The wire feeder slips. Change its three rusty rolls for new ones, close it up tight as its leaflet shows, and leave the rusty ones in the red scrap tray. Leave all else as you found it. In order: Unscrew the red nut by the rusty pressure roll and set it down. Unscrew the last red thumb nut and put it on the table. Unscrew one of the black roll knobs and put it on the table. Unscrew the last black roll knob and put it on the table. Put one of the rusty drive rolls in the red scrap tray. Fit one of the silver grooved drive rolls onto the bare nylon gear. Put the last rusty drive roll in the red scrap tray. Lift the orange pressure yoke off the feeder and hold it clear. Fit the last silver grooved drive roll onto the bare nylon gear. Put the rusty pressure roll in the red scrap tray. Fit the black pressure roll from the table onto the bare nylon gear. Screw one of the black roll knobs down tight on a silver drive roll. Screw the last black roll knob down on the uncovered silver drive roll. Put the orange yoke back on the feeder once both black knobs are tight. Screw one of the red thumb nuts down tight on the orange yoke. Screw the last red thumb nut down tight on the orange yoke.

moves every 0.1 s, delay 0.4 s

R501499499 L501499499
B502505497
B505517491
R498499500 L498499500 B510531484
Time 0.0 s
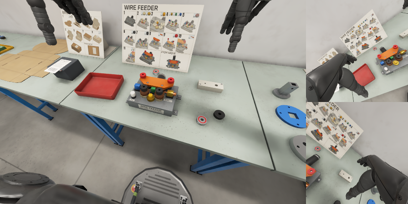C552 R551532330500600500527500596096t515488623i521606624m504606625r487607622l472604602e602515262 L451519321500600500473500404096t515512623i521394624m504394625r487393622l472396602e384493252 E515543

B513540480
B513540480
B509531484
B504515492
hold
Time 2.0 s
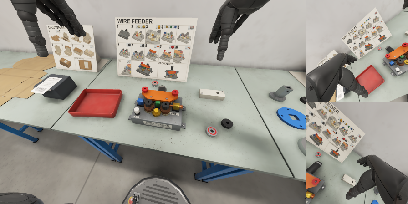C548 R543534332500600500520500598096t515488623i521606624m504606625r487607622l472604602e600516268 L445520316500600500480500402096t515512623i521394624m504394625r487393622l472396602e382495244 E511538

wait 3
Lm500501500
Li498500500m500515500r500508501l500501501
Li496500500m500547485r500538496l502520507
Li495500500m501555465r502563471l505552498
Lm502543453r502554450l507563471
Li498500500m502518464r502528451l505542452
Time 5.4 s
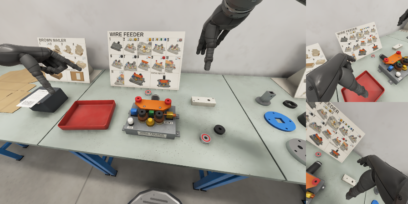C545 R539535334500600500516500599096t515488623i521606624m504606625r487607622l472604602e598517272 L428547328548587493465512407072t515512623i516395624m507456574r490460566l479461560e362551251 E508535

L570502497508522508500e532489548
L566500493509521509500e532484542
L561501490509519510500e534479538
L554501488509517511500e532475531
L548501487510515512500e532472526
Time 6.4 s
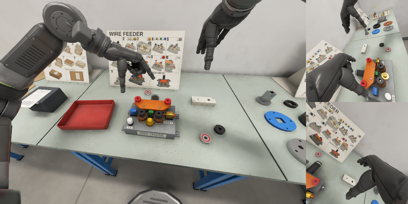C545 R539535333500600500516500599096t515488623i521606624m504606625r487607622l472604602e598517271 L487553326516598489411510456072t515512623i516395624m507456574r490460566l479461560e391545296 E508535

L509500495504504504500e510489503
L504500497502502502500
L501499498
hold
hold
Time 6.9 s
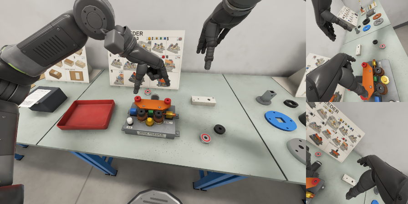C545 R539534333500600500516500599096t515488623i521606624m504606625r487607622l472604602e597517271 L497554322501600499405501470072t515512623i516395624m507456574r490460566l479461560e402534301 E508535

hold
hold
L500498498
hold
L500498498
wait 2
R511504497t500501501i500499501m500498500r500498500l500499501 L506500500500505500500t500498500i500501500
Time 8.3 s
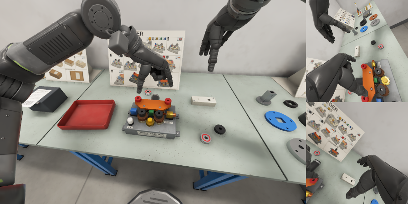C545 R543536332500600500516500599096t515490624i521603625m504604625r488604622l472603603e602519269 L501555322500600500403500477068t515510624i516397624m507456574r490460566l479461560e406534303 E508535

R550518492501499503500t500503500i500499500r500499500l500498501 Lt500488500i500512500
R550520492501499503500t500504500i500498500m500499500r500498500l500496500 Lt500490500i500510500
R551520492500499503500t500497500i500499500m500497500l499499500e521518463 Lt500492500i500505500
R551520493500499503500l500497500 Lt500498499i500505499
R548518493501499503500 Lt501480495i502522494m500500497r500500498l500500498
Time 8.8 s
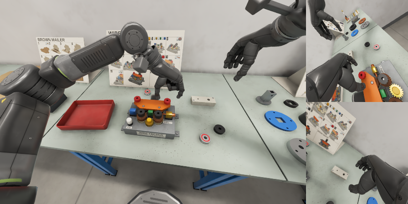C545 R567546328493600502514499599060t515510624i521585626m504586625r488586622l473589609e619532254 L512567324500600500400500499039t515491625i516418625m507456574r490460566l479461560e416541309 E508535

R539515494 Lt500498500i499501500m499500500r501500500l500500499
R527510495501500501500 Lt501488498i501509498m500500499r500500499
R513504497 Lt499508502i498488503m500500502r500500501l500500501
R504501499 Lm500500501
R500498500500500500500
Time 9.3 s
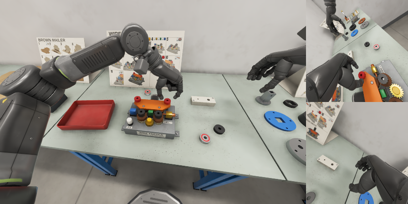C545 R593557325488599503512499599057t515511624i521583626m504584625r488584622l473586609e629542236 L512568324500600500400500499018t515478624i516433624m507456574r490460566l479461560e416542309 E508535

Li500497500
hold
hold
L499499499
R497498498
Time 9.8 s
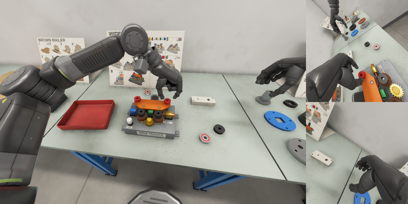C545 R601560324487599503512498599058t515511624i521583626m504583625r488584622l473585609e630544231 L512568324500600500400500499020t515477624i515429626m506456574r490460566l479461560e416542309 E508535

R497497498 L498499500
hold
hold
hold
L499499499500519500500
L499499499500539500500
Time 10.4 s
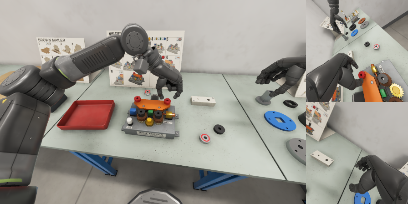C545 R600559324487599503512498599058t515511624i521583626m504583625r488584622l473585609e630544231 L512568324500600500400500499021t514478624i515428625m506456574r490460566l479461560e416542309 E508535

L500500499499550500500e534510510
L500500499500547500500
L499504499500531499500
L499509498t501496500i500502500
L497512498500502500500t501494500i500504500
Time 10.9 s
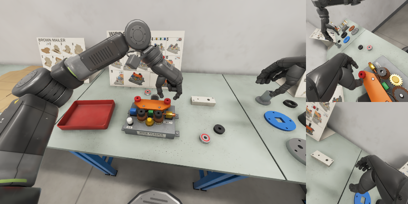C545 R600559324487599503512498599058t515511624i521583626m504583625r488584622l473585609e630544231 L512568324500600500405500532021t514478624i515428625m506456574r490460566l479461560e420545311 E508535

L498511499i500504500
L499507500t500495500i500504500
Lt500501500i500504500
Li500504500
R499499499 Li500504500
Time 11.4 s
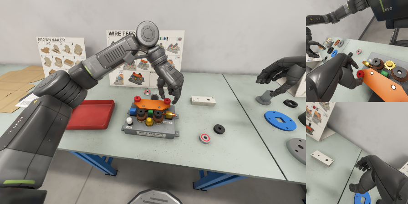C545 R600559323487599503512498599058t515511624i521583626m504583625r488584622l473585609e630544231 L512571324500600500423500563017t515475624i515430625m506456574r490460566l479461560e429548312 E508535

Li500505500
Li500505500
Li500505500
L499499499500491500500t500495499i500503499
L498499499500475500500t500489498i501508497m500500498r500500498l500499498
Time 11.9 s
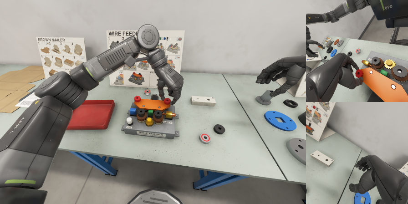C545 R600559323486599503512498599058t515511624i521583626m504583625r488584622l473585609e630544231 L512573324500600500423500563015t515476625i516436625m506456574r490460566l479461560e429549312 E508535

L498499500500462500500t501484496i502512495m500500497r500500497l501500497e468492492
L498499499500457500500t502484496i502513495l501499497
L498498499501465500500t502493498i501507498m500500499r500500499l501500500
L497498498501482501500t501502500i500501500m500500502r500500502l500500502
L496497498500494503500t501503500i500499500
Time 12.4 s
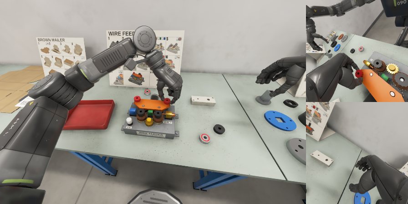C545 R600559323486599503512498599058t515511624i521583626m504583625r488584622l473585609e630544231 L512573324500600500411500545012t514474624i516439625m506456574r490460565l478461559e425549312 E508535

L494497498500499504500t501504501i500499500
L494497498500500504500i500500499
L495497499501501503500t500504500i500501499
L493498503t501507500i501494499
L490498511500500501500t501505500i501494499r500500501
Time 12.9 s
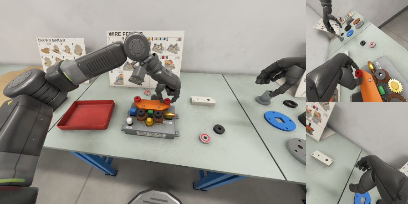C545 R600559324486599503512498599058t515511624i521583626m504583625r488584622l473585609e630544231 L511573324497600500400497507015t514475624i515435626m506456574r490460565l479461559e416544309 E508535

L484498514t501501500i501495499
L479498511i500500499
L477499500
L480499488i500509500
L488499479i502512500
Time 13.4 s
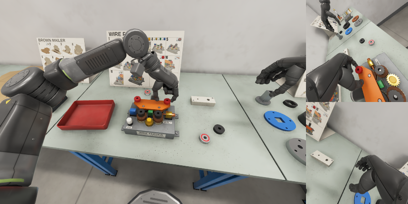C545 R600559324487599503512498599058t515511624i521583626m504583625r488584622l473585609e630544231 L508572327493600500400493507028t514482624i516422625m506456574r490460566l479461559e416543309 E508535

L499499472i503514500e494496497
L509498469i504519499
L518498470i505521499
L522499475i505520499
L496496494501500500500t500505500i505511499 B500500500
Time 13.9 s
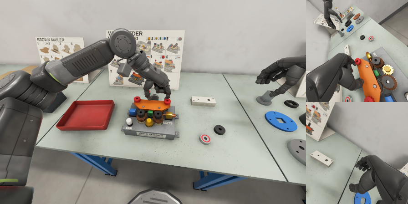C545 R600560323486599503512499599058t515511624i521583626m504583625r488584622l473585609e630544229 L501572326494600501400494503031t515481624i512413625m506456574r490460566l479461559e409544305 E508535

hold
Li504503499
L501500497i502497500
L501502503499503500500i500492501
Li500490502
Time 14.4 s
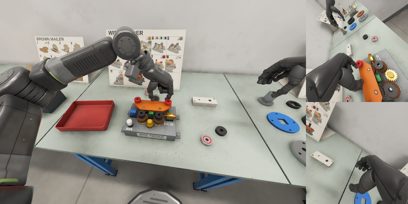C546 R600559322487599503512498599058t515511624i521583626m504583625r488584622l473585609e630544228 L502571325494600503400494495025t515483624i515429625m506456574r490460566l479461559e410541305 E508535

Li499486502
Li499484502
Li497482502
Li496480502
Li496478501
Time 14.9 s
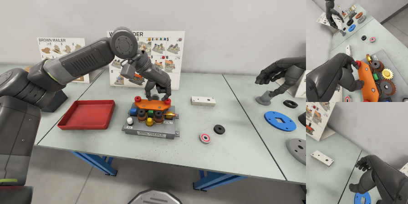C545 R600560324487599503512498599058t515511624i521583626m504583625r488584622l473585609e631544231 L502571326494600503400494499026t515486624i518433624m506456574r490460566l479461559e409542307 E508535

Li496477500
Li496476500
Li497474499
Li497474499
Li499475499
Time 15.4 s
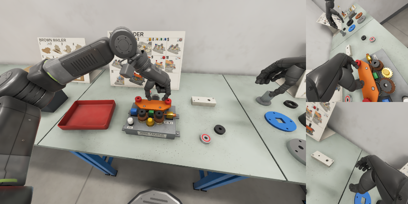C545 R600559324487599503512498599058t515511624i521583626m504583625r488584622l473585609e631544231 L502571326494600503400494499027t515486624i516430625m506456574r490460566l479461559e410543307 E508535

hold
Li502489499
Li503500500
Li503507501
Li502511502
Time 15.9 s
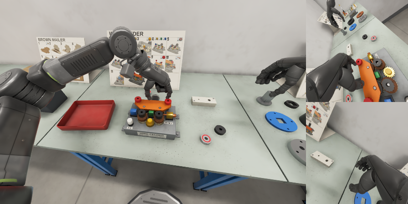C545 R600559323487599503512498599058t515511624i521583626m504583625r488584622l473585609e631544230 L502571326494600503400495498039t515486624i512407625m506456574r490460566l479461559e409542306 E508535

Li502514502
Li502518502
Li502520501
Li502523501
Li503525500
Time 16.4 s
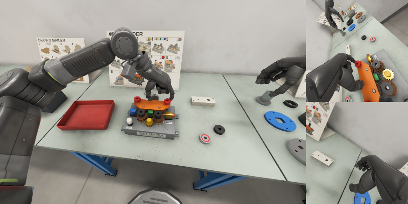C545 R600559324486599503512498599058t515511624i521583626m504583625r488584622l473585609e630544231 L502572326494600503400494499042t515486624i514402624m506456574r490460566l479461559e409543307 E508535

Li504527499
Li505528499
Li505528498
Li505525498
Li504515498
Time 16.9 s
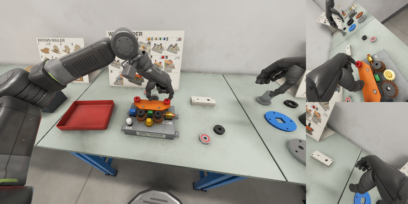C545 R600559323486599503512498599058t515511624i521583626m504583625r488584622l473585609e630544230 L503571326494600503400494498038t515486624i512409625m506456574r490460566l479461559e409542306 E508535

Lt500502500i500500501
L500497501499501500500t500496500i498491502
L499491502499502500500t500499500i498489502
L503488499499504500500t500495500i498491501
L511490495499504500500i499493501
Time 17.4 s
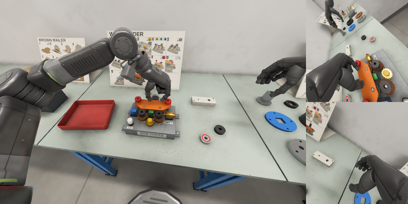C545 R600559323487599504512498599058t515511624i521583626m504583625r488584622l473585609e631544231 L502571326494600503400494498023t515486624i517439623m506456574r490460566l479461559e409543307 E508535

L516494492499504501500
L517496492499504501500i500499500
L513497494499503500500
hold
hold
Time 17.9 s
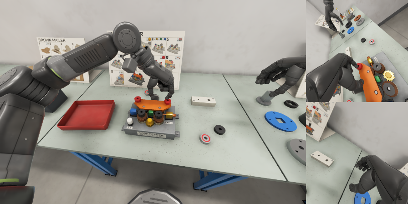C545 R600559324487599503512498599058t515511624i521583626m504583625r488584622l473585609e630544231 L505568325494600501400493503026t515482624i515426625m506456574r490460566l479461559e412541308 E508535

hold
hold
hold
L501504501
L501509502500501500500
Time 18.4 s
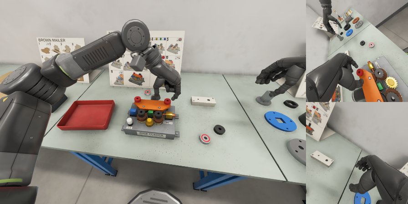C545 R600559324487599503512498599058t515511624i521583626m504583625r488584622l473585609e630544231 L509567323493600500400493507025t515481624i515426625m506456574r490460566l479461559e417541309 E508535

L499512502e501504501
L496510502
L492506508
L488502514
L481500513
L477499505i500504500
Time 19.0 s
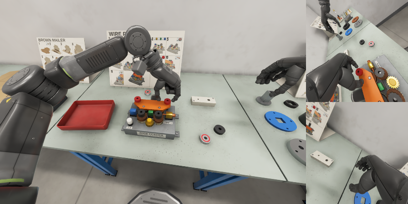C545 R600559324487599503512498599058t515511624i521583626m504583625r488584622l473585609e630544231 L510571324493600500401493508025t515481624i515426625m506456574r490460566l479461559e417542309 E508535

L478499493i500507500
L483499483i501509500
L494499476i502508500
L505499475i502503500
L515499484e509494503
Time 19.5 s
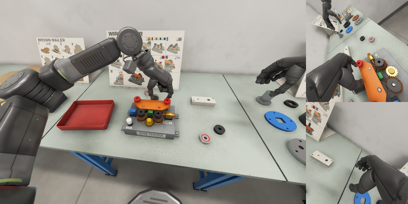C545 R600559324486599503512498599058t515511624i521583626m504583625r488584622l473585609e630544231 L503572328493600501400493507028t515481624i513420625m506456574r490460566l479461559e413544308 E508535

L520499495i500498500
L518499506i499497500
L512499515i499496500
L502499521
L492499523i498498500
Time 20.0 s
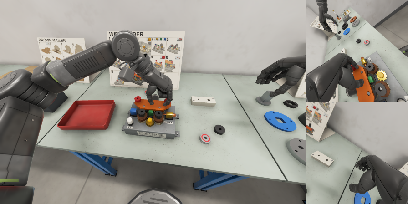C545 R600559324487599503512498599058t515511624i521583626m504583625r488584622l473585609e630544231 L504572320493600501401493508023t515481624i516430625m506456574r490460566l479461559e410544307 E508535

L482500515
L477499505i499504500
L478498492
L484498483i501506499
L495499476i502507499
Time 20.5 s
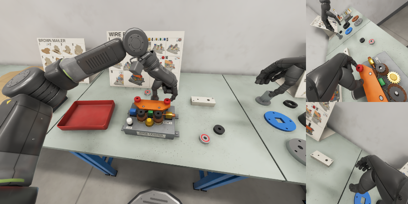C545 R600560324486599503512498599058t515511624i521583626m504583625r488584622l473585609e630544231 L507572328493600500401493508027t515481624i514422626m506456574r490460566l479461559e416543309 E508535

L506500475e498496499
L515500483
L519499494i500498501
L518499506i500497501
L513499515
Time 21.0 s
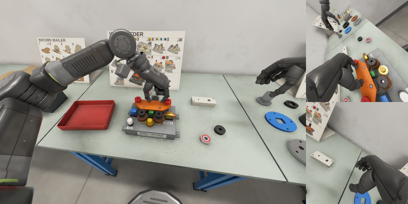C545 R600559323487599503512498599058t515511624i521583626m504583625r488584622l473585609e631544231 L501572323493600501400493507023t515481624i515430624m506456574r490460566l479461559e409544307 E508535

L503499521i499496500
L492500522
L482500515
L476499505i499504500
L478498492i500505500
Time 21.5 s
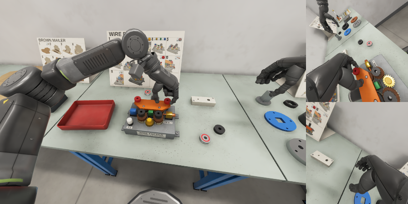C545 R600559324486599503512498599058t515511624i521583626m504583625r488584622l473585609e630544231 L509572324493600500401493508026t515481624i516425626m506456574r490460566l479461559e415543309 E508535

L483498483i501507500
L494499476i502508500e489497495
L505499475
L515499484
L520500495i500498500
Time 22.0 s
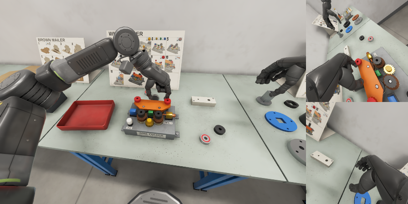C545 R600559323487599503512498599058t515511624i521583626m504583625r488584622l473585609e630544230 L501572327493600501400493507026t515481624i513423625m506456574r490460566l479461559e411544307 E508535

L518500507i500497500
L514499514
L507499512i498495500
L501499507
hold
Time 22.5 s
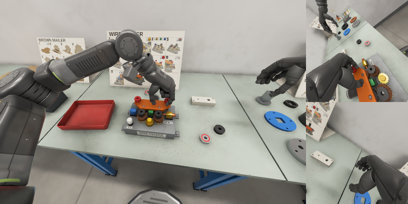C545 R600559324486599503512498599058t515511624i521583626m504583625r488584622l473585609e630544231 L506572320493600500401493508023t515481624i516430625m506456574r490460566l479461559e412543308 E508535

hold
Li500501500
Li500502500
L498499500
L495499507i500503500
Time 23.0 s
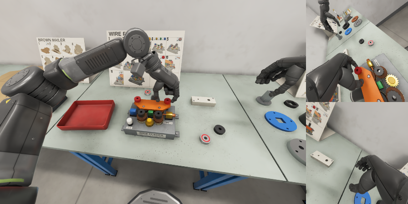C545 R600559324487599503512498599058t515511624i521583626m504583625r488584622l473585609e630544231 L509572324493600500401493508026t515481624i514423625m506456574r490460566l479461559e416543309 E508535

L490499514i501503500
L483499513i501504500
L477499505i501506499
L478499493i501508499
L483499482e483498493
L495499476i502506500
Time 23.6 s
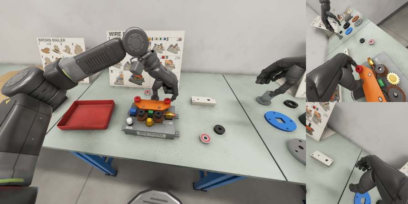C545 R600559324486599503512498599058t515511624i521583626m504583625r488584622l473585609e630544231 L508572327493600500401493508027t515481624i514422626m506456574r490460566l479461559e416543309 E508535

L506499477
L515499485i500499500
L519500495i499497500
L518500506i499496500
L512499515
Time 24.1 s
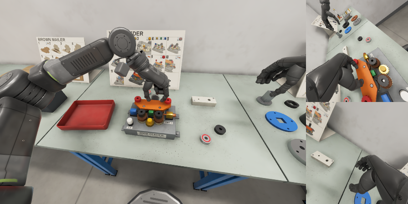C545 R600559323487599503512498599058t515511624i521583626m504583625r488584622l473585609e631544231 L500571323493600501400493507023t515481624i515430625m506456574r490460566l479461559e409543306 E508535

L502499521
L492499522i498499500
L482499515i499502500
L477499506
L478499493i501506500e480500492
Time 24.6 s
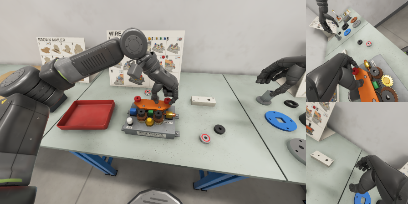C545 R600559324486599503512498599058t515511624i521583626m504583625r488584622l473585609e630544231 L508571322493600500401493508025t515481624i516426625m506456574r490460566l479461559e415542309 E508535

L483499483i501508500e482498492
L494498476i502508500
L505499474
L515499484i501500500
L519500495i500498500
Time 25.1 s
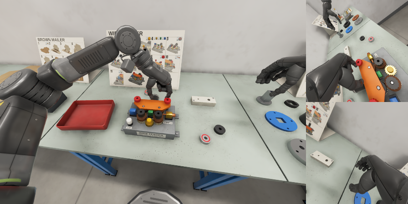C545 R600559323487599503512498599058t515511624i521583626m504583625r488584622l473585609e630544230 L502572328493600501400493507028t515481624i513421625m506456574r490460566l479461559e411544307 E508535

L518500507i500497500
L513499513
L507499513i498494501
Li498497500
hold
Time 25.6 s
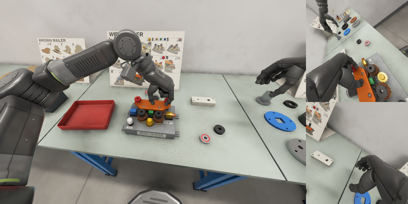C545 R600560324486599503512498599058t515511624i521583626m504583625r488584622l473585609e630544231 L505572320493600501401493508023t515481624i516430625m506456574r490460566l479461559e412543308 E508535

hold
hold
Li499502500
L498498501i500502500
L494498508i500503500
